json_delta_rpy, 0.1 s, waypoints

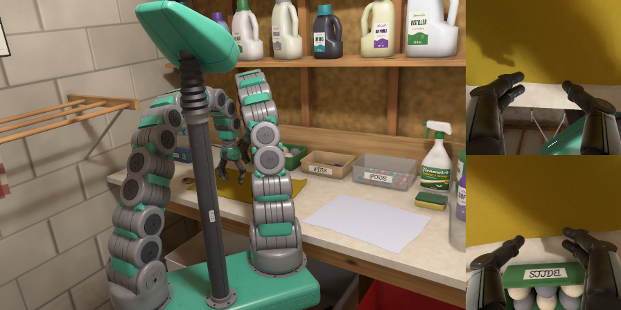R 623 -359 78, 1 0 -100, 83 56 1, 60, tips 0 -39 145, 12 37 146, -12 38 146. L 483 -212 77, 2 1 -100, -83 -56 -2, 60, tips 0 39 146, 12 -38 147, -12 -38 146. Camera -921 161 701, 91 -25 -34, -30 -95 -10

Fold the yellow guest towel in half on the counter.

{"right": {"position": {"x": -1.0, "y": -0.7, "z": -0.2}, "rotation": {"roll": 0.2, "pitch": -0.2, "yaw": 0.0}, "grip": 0.48, "thumb": {"thumb_x": 0.0, "thumb_y": 0.7, "thumb_z": 0.0}, "index": {"index_x": 0.0, "index_y": 0.3, "index_z": 0.0}, "middle": {"middle_x": 0.0, "middle_y": -0.1, "middle_z": 0.1}}, "left": {"position": {"x": 0.3, "y": 0.6, "z": 0.4}, "rotation": {"roll": 0.0, "pitch": 0.1, "yaw": 0.0}, "index": {"index_x": 0.0, "index_y": -0.6, "index_z": 0.0}, "middle": {"middle_x": 0.0, "middle_y": 0.2, "middle_z": 0.1}}}
